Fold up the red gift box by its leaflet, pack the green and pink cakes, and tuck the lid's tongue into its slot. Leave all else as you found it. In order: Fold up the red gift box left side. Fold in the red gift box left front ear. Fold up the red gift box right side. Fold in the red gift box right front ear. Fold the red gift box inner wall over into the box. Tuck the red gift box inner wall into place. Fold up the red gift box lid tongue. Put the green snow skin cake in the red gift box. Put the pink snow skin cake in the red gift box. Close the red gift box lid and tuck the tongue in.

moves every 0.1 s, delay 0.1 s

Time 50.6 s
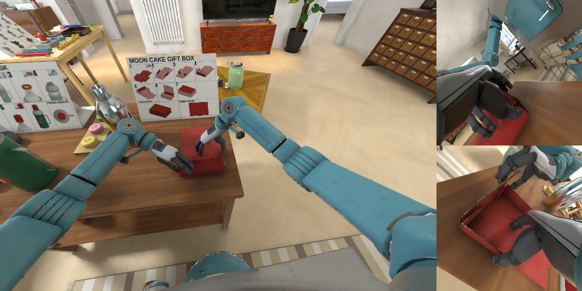C550 R495626346514599503402515486083t519509624i521606624m504607625e558584300 L467618317546587483418549531052t515487624i521420625m504420625e410585269

Rt499500501 L501501505501493503500
Rt500504501 L502502505502493504500e492499495
L502503504501493505500
Rt499493500 L502503504501492505500t500500499
L502504503501493506500t501500500
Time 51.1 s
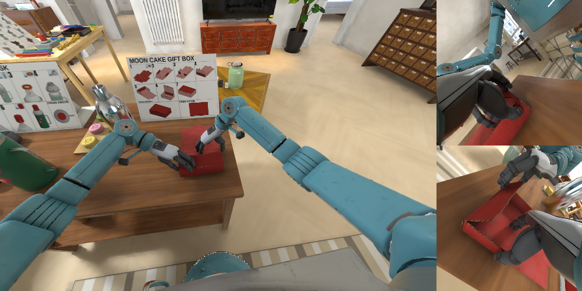C550 R495626346514599503402515486079t519513624i521606624m504607625e558584300 L467619320542590490412543521052t515487624i521420625m506419625e407585266

Rt499491499 L502505503501494507500m498502500
Rt499496500 L502505502501496506500m497502500
Rt500500501 L502505501501497505500
Rt500502501 Lt499500500
L500504500
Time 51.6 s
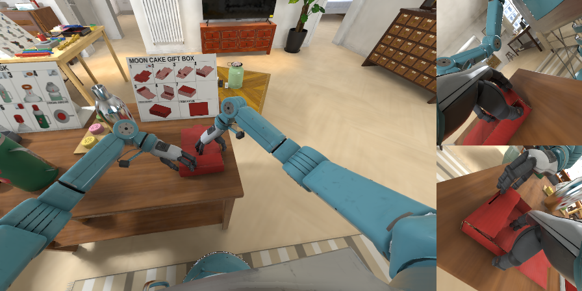C550 R495626346514599503402515486087t517504624i521606624m504606625e558584300 L468620320534594495407534514052t516487624i521420625m504419625e404585264

hold
Rt500501500
R503505499t498500499i500492501m500496500
R506500499t497506499i500486501m500490500 Lm500502501
R509491499500500497500t498510500i500485501m501487501 Lt500499500
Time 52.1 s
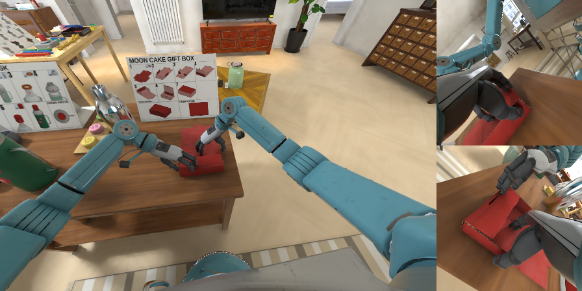C550 R495626346514599502402515486084t517506625i521604624m504607625e558584300 L468620320534594496407534514052t515487624i521420625m503419625e404586264

R509472499500503498500t499505500i500487500m501487500
R507459497500508499500t500505500i500487500m500488500
R504469490499518499500i501489500m500488500
R501484484499528499500i501495500m500488500
R499491482500532500500t500502500i500498500m500499500 Lt499499500
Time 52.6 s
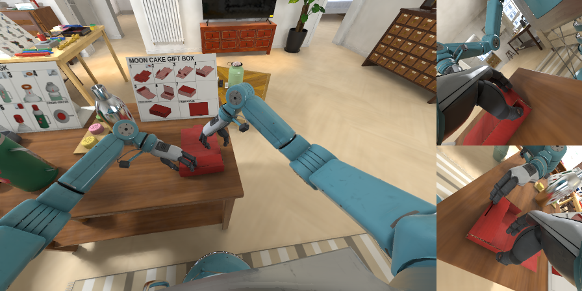C550 R499612342517598499402517505052t515515624i521580625m504585625e563583300 L468620320534594496407534514052t515487624i521420625m503419625e404585264

R498491481500532500500t501514498i499492499m500498499 Lm500502501
R499492481499532500500t500499500i500499500m500499500
R499494483499532500500t500506500i500494500m500494500 Lm501502500
R497498486498532499500t499493501i500503501m500496501
R494503489496532497500i500502500m500498500e489504497 L500504500t500498500
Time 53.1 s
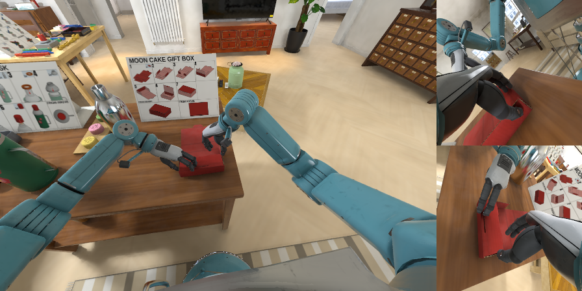C550 R498608332514598489422518559040t515521624i521574625m504579625e566591294 L468620320534594496407534514052t515487624i521420625m504420626e404585264

R492505490495532497500e493495504
R494506490496532497500t500498500e495493506
R495505490496532498500e495492508
R495507491496529498500e495492508
R497514495498517499500
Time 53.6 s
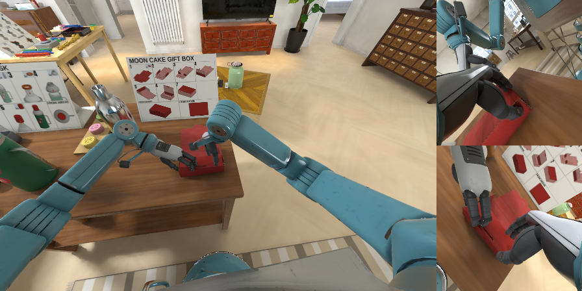C550 R495610326509597476464525590047t515516624i521577625m504578625e561590295 L468620321534594496407534514052t515487624i521420625m504419625e404585264

R499520498
R500523499500501500500 Lt499499500
R500521499
R500518498 Lm500502500
R501516497i500501501
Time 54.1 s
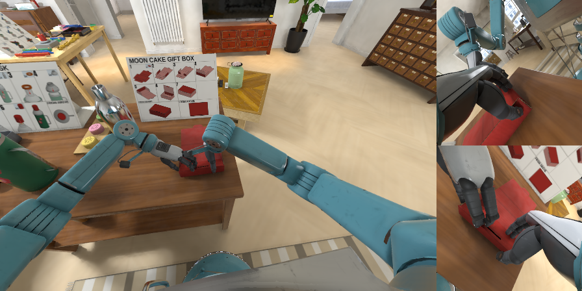C550 R494620325505596474478527594046t515516624i521577625m504577625e562592293 L468620321533594496407534513052t515487624i521420625m504419625e404585264

R501512497
R501507497m500500501
hold
Ri500500499 Lm499503500
hold
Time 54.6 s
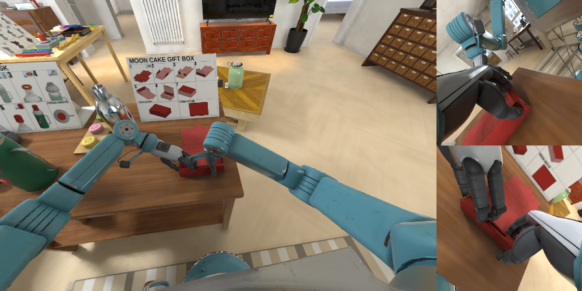C550 R494624323506596474478527594047t515516624i521578626m504579626e563593291 L468620321533594496407534514052t515487624i521420625m504419625e404585264

R500501500
Lm500502500
Rt500503500i500497500
Rt500505500i500495500 L500502500
L500501500t500499500
R500500499t500504500i500502500
Rt500504500 L500501500500500501500m501501500
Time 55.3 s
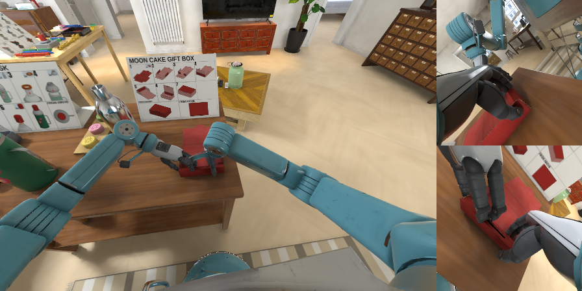C550 R494624323506596473478527594041t515520624i521575625m504578626e563594291 L468620320533594496407534514051t515487624i521420625m504420625e404585264

Rt500504500
Rt500504500
Rt500504500
Rt500504500
Rt500504500 Lm500500499
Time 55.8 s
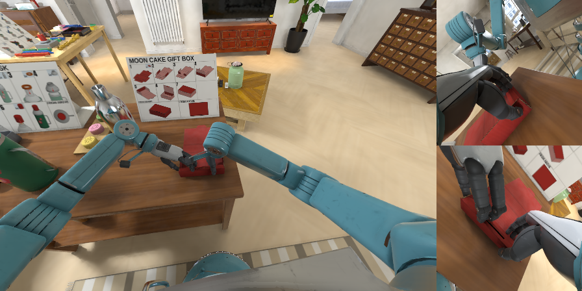C551 R494624323506596473478527594038t515526624i521578625m504578626e563594291 L468620321533594496407533514051t515487624i521420625m504421625e404585264

R500501499
Rt500505498i500496500m500497499 Lt501499500i501500500
Lt501500500m500499501
R500500500t500505498i500495500m500496499
Rt501506499
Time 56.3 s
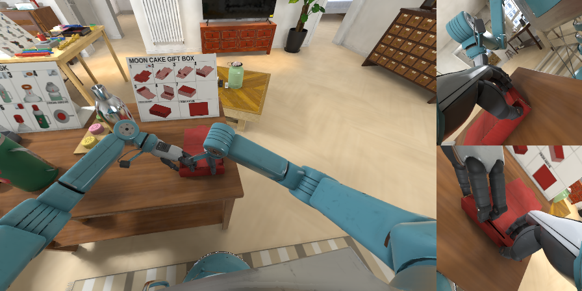C551 R494624323506596473478527594032t515529624i521576625m504576625e563594291 L468620320533594496407533513051t515486624i521419625m504420625e404585264

Rt501507499i500496500
R500500500t501508498i500496499m500498500
Rt501509498i500494499m500497500 Lt499500500i499500500
R501500499t501509498i500494499m500497500 Lm500499500
Rt501510497i500494499m500497499e502497503 L500501500
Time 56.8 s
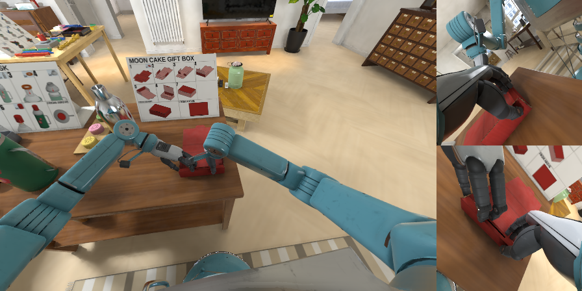C550 R494624323506596473478527594027t515532623i521574625m504574625e563594291 L468620321533594496407533513051t515486624i521420625m504420625e404585264

Rt501510497i500493499m500496499
Rt501511497i500492499m500495499
Rt501512496i499491498 Li500501500
Rt501513496i499491498m500495499
R499500499t501515496i500490498m500494499
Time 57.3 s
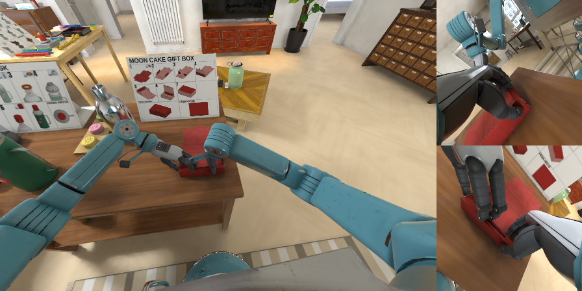C550 R494624322505596474478527594025t515533623i521572625m504573625e564593292 L468620320533594496407533514052t515486624i521419626m504419625e404585264

Rt502516495i500490498
hold
R500501499t502518494i500488498m500493498 Li500501500
Lm499500501
Rt502520493i500486497m500492498 L501501500
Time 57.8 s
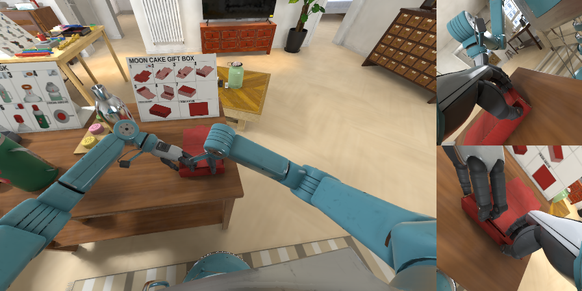C550 R494624322505596474478527594023t515534623i521571625m504572625e564593292 L468620320533594496407533514052t515487624i521420626m504419625e404585264

Rt502521492i499486496 Lt501500500
R500501499t502521492i499485496m501492498
Rt503522491i499485496
Rt503522491i500485496m501493498
Rt504522491i500485496m500494498 L500503501m500499501
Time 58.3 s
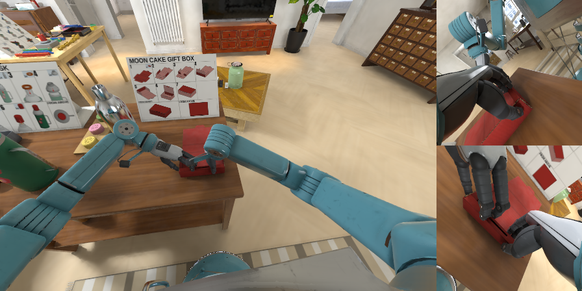C550 R494624322506596474478527594015t515538623i520568624m504568624e564593291 L468620321533594496407533514052t516487624i521420626m504420625e404585264

R500499500i500485495m500494498
Rt503520491i499484495m500493498 L500503500t499500500
Rt503521490i499483495m500492498
Rt504523489i499482494 L500503500
Lm501499501
R500499499t504525488i500480493m500491497
Lm501500500
hold
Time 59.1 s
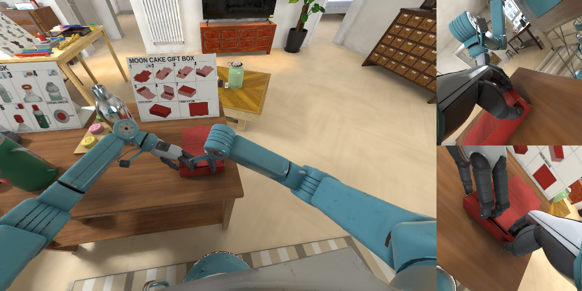C550 R495624321506596473478527594010t515541622i520566624m504566624e564593291 L468620321533594496407533514052t515487624i521420626m504419625e404585264

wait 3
L500502500m499501501
hold
R499499500
hold
hold
Rt504523490i500482494m500492497 L500504500
Rt503516494i500486496m500495498 L500505499
R499499499t502511496i500490497m500496499
Rt501507497i499492498m500497499
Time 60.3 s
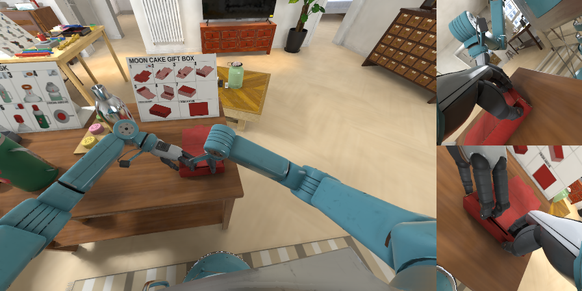C550 R494624321506596474478527594010t515541623i521566625m504566625e564593291 L468620321533594496407534514052t515487624i521420626m504419625e404585264

Rt501505498i500493498m500498499 Lm500501501
Rt501504499i500494499m500499500
Rt501503499i500495499
Rt501503499i500496499
Rt501504499 L499504500
Rt502509497i500492498m500497499 L497501500
Rt502510497 L495496499
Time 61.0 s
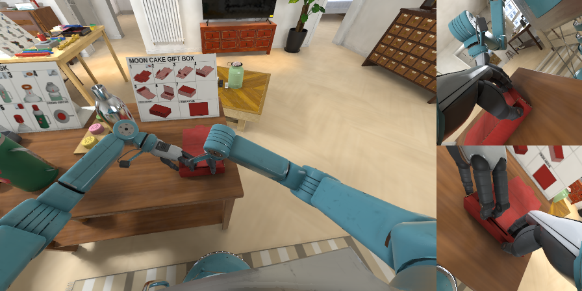C550 R494624321506596473478527594013t515539623i521567625m504566625e564593291 L468620321534594496407534514052t515487624i521420626m504419625e404585264

Rt501511496i500491497m500496498 L493488499m500502500
Rm500497499 L491480500
L491474504500498501500m500500499
R500501499499502500500 L493472510499496502500
R500501498499504500500 L498481521498491504500
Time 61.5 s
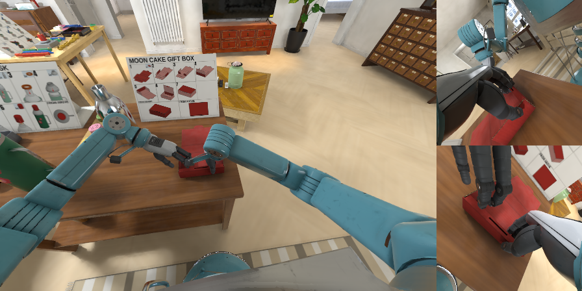C551 R494624321505596473478527594011t515539623i521565624m504565625e564593291 L464614320532595496406532513052t515487624i521420626m504420626e401582264

R500500497500505500500 L502493532498485507500
R500500496500505500500 L504500539498482508500
R499500496500505500500 L503500541499481509500
R499500496500505499500 L503500540499481509500
R499501496500505499500 L503501540499481509500
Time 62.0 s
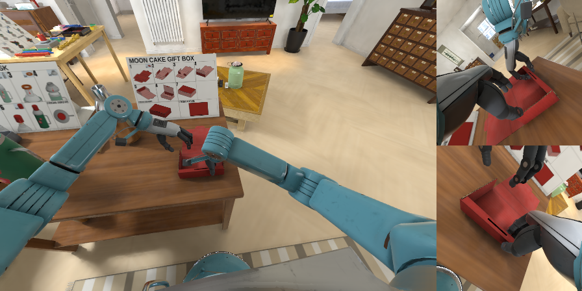C551 R494624319503596473486528595011t515539623i522565624m504565625e563595290 L463608338521598499403521486052t515487624i521420626m504420625e405576272

R499501496500505500500 L503501539499481509500
R499500497e501498502 L503501538499481509500
R500499498500502500500 L504501539499481509500
Re503495506 L504501538499482508500
L503500524500489505500
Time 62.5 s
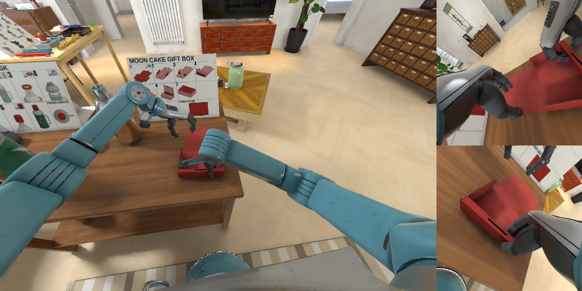C551 R494624318502596473493527596011t515539623i522565624m504565625e562595290 L464608358505600500412504453052t515487624i521420626m504420625e417568283

L501500509
R499500500
hold
hold
hold
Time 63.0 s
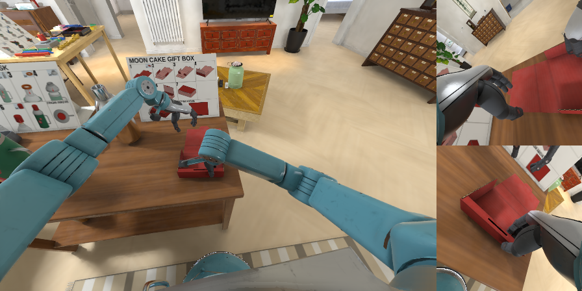C551 R493624317502596473494527596011t515539623i522565624m504565625e562593291 L465608365500600500417500445052t515487624i521420626m504420625e422564286

hold
L500500499
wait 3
Rt501505498i499496499m500498499
Rt500501500i500499500m500499500
Rt500499500i500501500m500501500
Rt500499500i500502500m500502500
Rt500498500i500502500m500503500
Rt500498500i500503500m500503500
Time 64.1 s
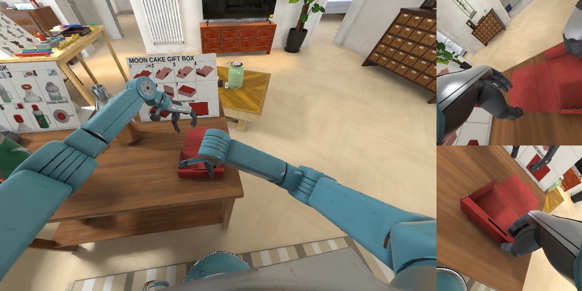C551 R493624317502596473493527596015t515537624i521567624m504567625e562593291 L465608364500600500416500445052t515487624i521420626m504420625e421565286

Rt500486500i500509500m500508500
Rt500480501i500515501m500513501
Rt501481501i500514501m500512501
Rt501488500i500507500m500506500
Ri500501500m500501500
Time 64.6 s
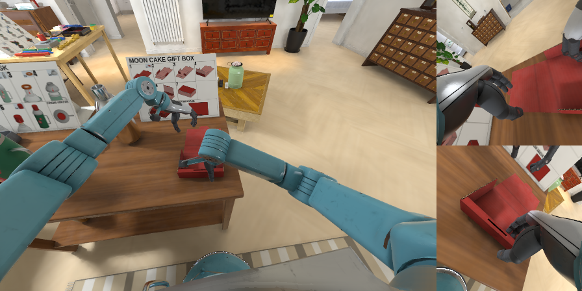C551 R493624317502596473493528596050t515517625i521583625m504581626e562593291 L465608364500600500416500445052t515487624i521420626m504420625e421565286

Ri500497500
hold
hold
R500495499
R500485498
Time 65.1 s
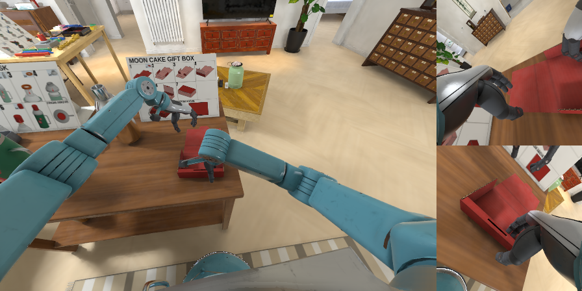C551 R493624317502596473494528596052t515514624i521581625m504581626e562593291 L465608364500600500416500445052t515487624i521420626m504420625e421565286

R500475498e497489511
R500468499e499479519
R500473502e501477520
R501484507
R501494508e502490508
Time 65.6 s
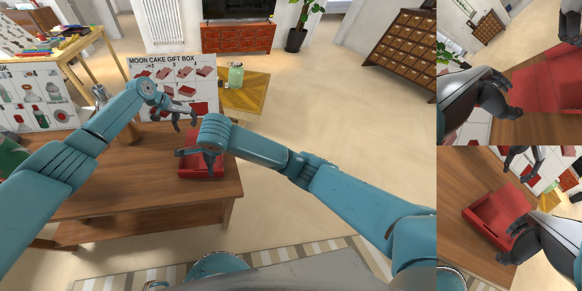C550 R493611318502596473493527596052t515514624i521580625m504581626e561586298 L465608364500600500416500445052t515487624i521420626m504420625e421565286

R500498505
hold
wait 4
R500501500
hold
hold
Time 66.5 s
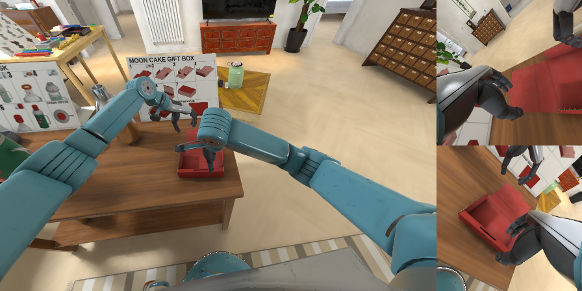C551 R493610319502596473493528596052t515514624i521580625m504581626e562584300 L465608364500600500416500445052t515487624i521420626m504420625e421565286

hold
B502504496
B508513485
B516525470
B524535457
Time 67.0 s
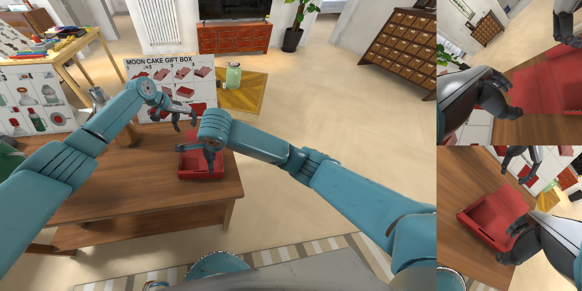C550 R493610319501596473493527596052t515514624i521580625m504581626e561584300 L464608365500600500416500445052t515487624i521420626m504420625e421565286

B529542449
B531545445
B530543447
B526537454
B519528466
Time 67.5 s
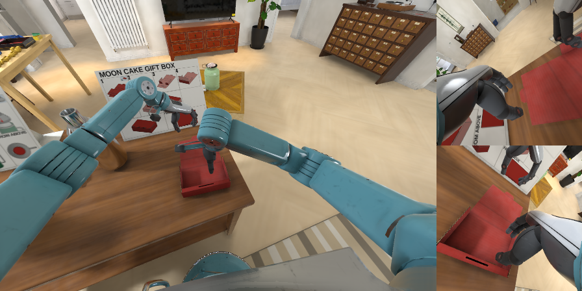C551 R494610319502596473493527596052t515514624i521580625m504581626e562584300 L465608364500600500416500445052t515487624i521420626m504420625e422565286

B510515481
hold
hold
hold
hold
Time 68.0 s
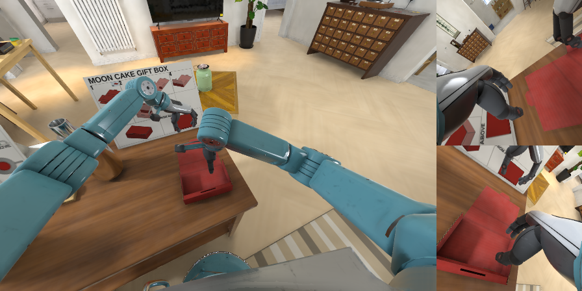C550 R493610319502596473493527596052t515514624i521580625m504581626e561584300 L465608364500600500416500445052t515487624i521420626m504420625e421565286

hold
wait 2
Lt500502500i500496500m500503499
Lt500509501i498489501m500517490
Lt501514501i496484501m501531472
Lt500521499i495480498m502531456
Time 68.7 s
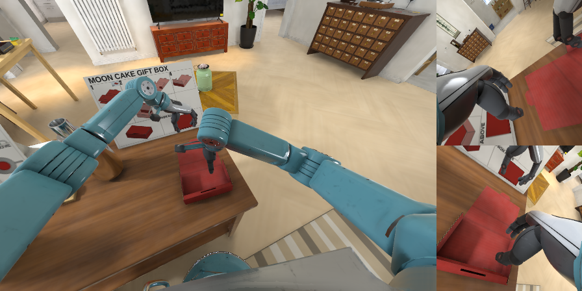C551 R493610319502596473493528596052t515514624i521580625m504581626e562584300 L465608364500600500416500445054t515490625i521415626m504426622e421565286

Lt500515498m502518463
Lt500510498i498492498
Lm500500492
Lm500500497
R500500501500499500500 L500501500500499500500t500498501i500502501
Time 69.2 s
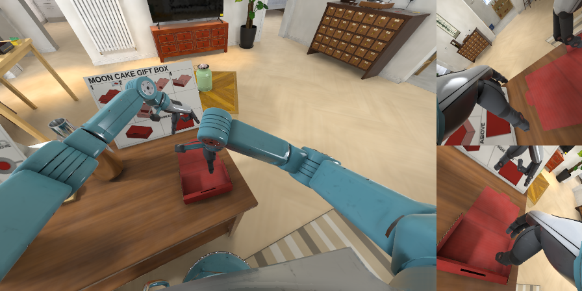C551 R493610319502596473493528596052t515514624i521580625m504581626e562584300 L465608364500600500416500445070t515511623i516395624m506457576e421565286

R500500509500489500500e509487508 L500504499499493500500t500492501i500507501
R500501518500478500500 L500509499499486501500t500489501i500512501
R500500523500473500500e515482510 L502511499499483501500t500487501i500512498
R501500524500472501500 L502512498498482501500i500511492
R501500524500472501500 L501511498498482501500i500512485
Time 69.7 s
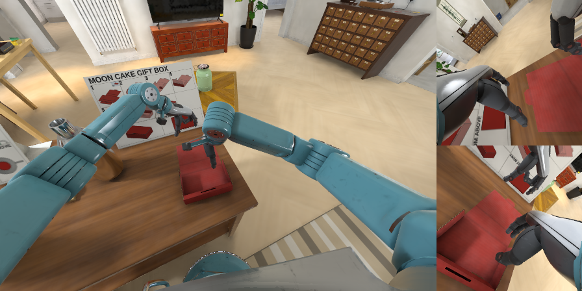C551 R494611326509596474469528591052t515514624i521580625m504581626e566578303 L465611364499600499427499432053t515501626i516409625m506457574e419568284

R501501523500472501500 L501511499498482501500t500499497i500510485
R500500523501472501500 L501512499498481501500t500496493i500503493
R501500523501472501500 L502512499498481501500t500491486i500502496
R501500523501472500500 L502511498498482501500t500489483
R501502522501471500500 L502511498498482501500t500493495i500502498
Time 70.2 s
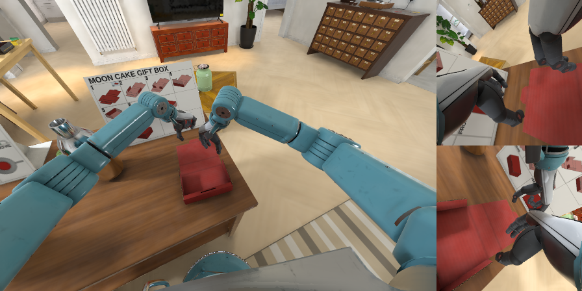C551 R494611339520596482427527563052t515514624i521580625m504581626e569572306 L465618363499600494455494411036t516491619i516422609m506457574e419572282

R501509522500471501500 L501511498498482501500t499504504i500500499
R502518523500472501500 L500512498498482501500t500499497
R502523523501472500500 L500511498499482502500t500498497i501502499m500500499
R501524522501473500500 L501510499499483502500t500500496i500500501m500499500
R500516514501482500500 L501507499499489501500t499502500i500500501m500499500
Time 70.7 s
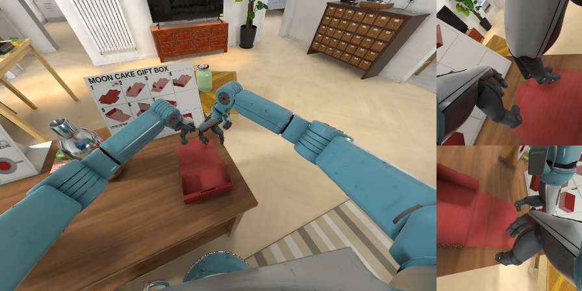C551 R495617351526596494405526518052t515514624i521580625m504581626e562569308 L466624362499600491487491401029t516484610i516423607m506457574e423575281

R500506506501493500500 L500503500499495500500t500498500i500503500m500500499
R500501501 Lt501499499i500499500m500501500
Lt500498499i500502499m500501499
Lt501499497i500498500m500500501
Lt500500498
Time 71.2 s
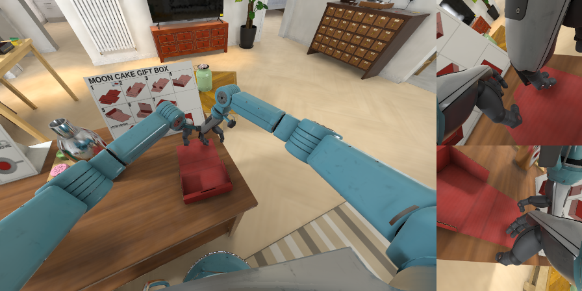C551 R495622355526597499404526503052t515514624i521580625m504581626e557568309 L466625361500599489497489401028t516483608i516425607m506457574e425576281

R501500500
R501500501 L501500500
R501500501
hold
hold
R500505500 L500506500
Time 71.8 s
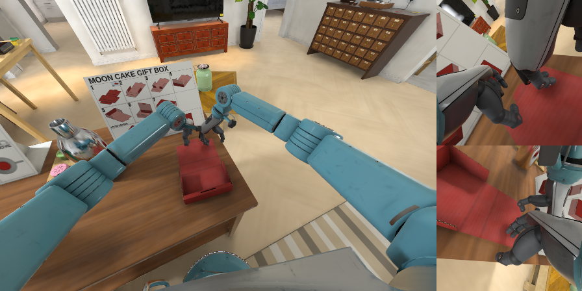C551 R495622355526597499404526503052t515514624i521580625m504581626e557568309 L466625361500599489497489401029t516484607i516423607m506456575e425576281

R501510500 L500513500
R501512500 L500515500
R500511500 L500512500
R500509499 L501509498
R500506499 L501507497
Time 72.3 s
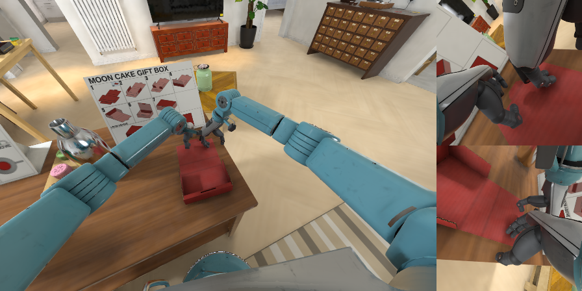C550 R495626356526597499403526503051t515514624i521579625m504580626e556570308 L466631361500599489497489401029t516484607i516423607m506456575e427578281

R501507500 L501505496
L501502495
R502506499i500503501m501502500 L501501495
L501502496e495500500
Ri500504501 L501502497i500501500
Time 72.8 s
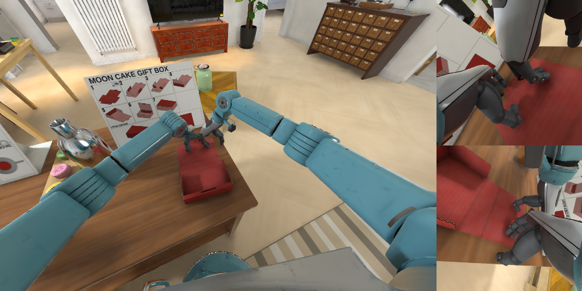C550 R495626356525597499403525503050t515514624i521578625m504579625e556570308 L467632359500599490497490401030t516484607i516421607m506456575e426579279

Ri500505500m500502500 L501501498
Ri500506500 L501500498i500503501
L501498499i500504500
Ri500506501 L501496499i501505500
Ri500507501 L501494499i501506499
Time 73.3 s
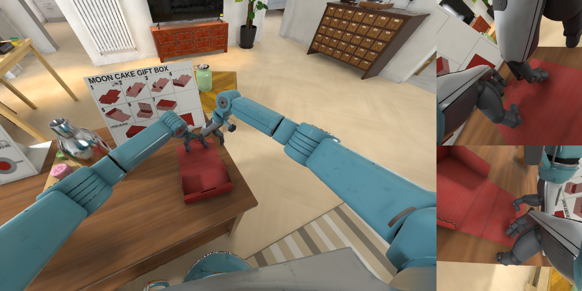C550 R495626356525597499403525503050t515514624i521578625m505580625e556570308 L467632359500599490498490401031t516484607i515419608m506456575e424579280

L501493498500501500500i501506499
R502506500i500508501m499501501 L502494497i501507499
L502496496i501507498
L502498495
Ri500509500 L502500495
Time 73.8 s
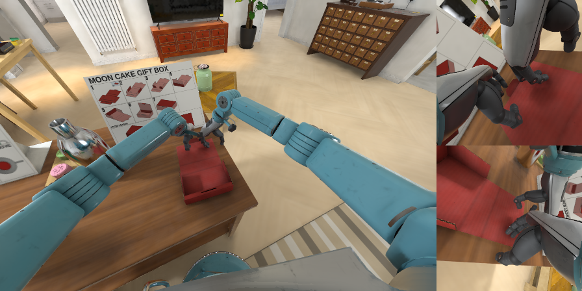C550 R495626356525597499403525503051t515514624i521578626m504581625e556570308 L467628358500600490497490401029t516484607i516423607m506456575e423578280

L502501495
L502502495
Ri500510500 L501502496i500500501
L500502496i500499501
L500502496i499498501
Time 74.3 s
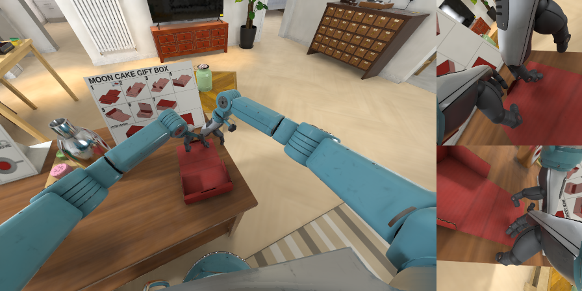C550 R495626356525597500403525503051t515514624i521579625m504581625e556570308 L468628355500600490497490401027t516484607i517427606m506456575e422579279

L501504495i499497501
Ri500510500 L502505495i499497501
Ri500511500 L502506495i499496502
Rm500499500 L502506496
L501505496i499496501
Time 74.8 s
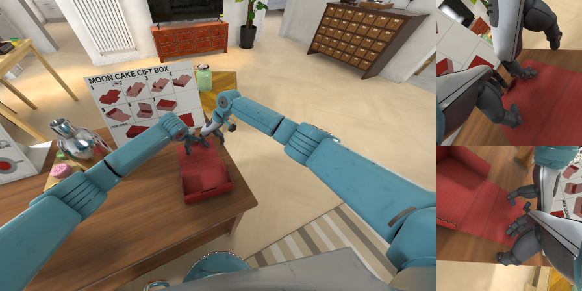C550 R495626356525597500403525503051t515514624i521579625m504581625e556570308 L469629352500599490497490401029t516484607i516423608m506456575e421581277

L501504497
L500504499
Ri500511500
L498496503i500501500
L497490507
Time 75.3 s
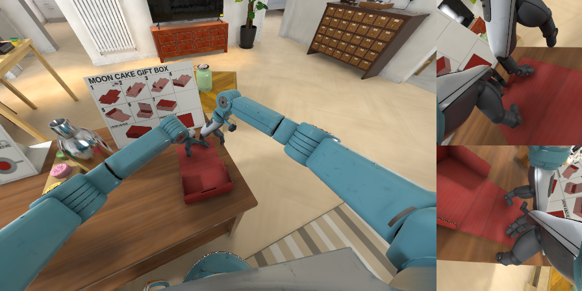C550 R495626356525597499403525503051t515514624i521580625m504580625e556570308 L469630351500599490497490401030t516484607i516421608m506456575e421582277

L496487512
L496488513i500501500
Ri500511500 L497493509
hold
Ri499512500
